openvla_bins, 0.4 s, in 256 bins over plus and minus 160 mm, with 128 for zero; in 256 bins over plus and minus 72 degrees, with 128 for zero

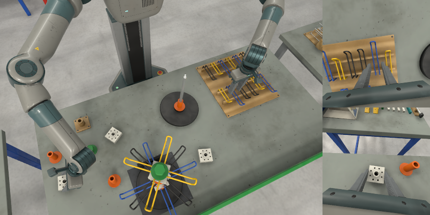R -410 315 882, -53 52 66, -27 -85 45, 57. L 379 -91 1068, -1 47 88, -92 35 -20, 38. Base. Camera 944, 1 -47 -88

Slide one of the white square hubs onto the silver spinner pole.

135 114 113 128 127 125 94 128 128 128 128 128 128 75 128 128 128
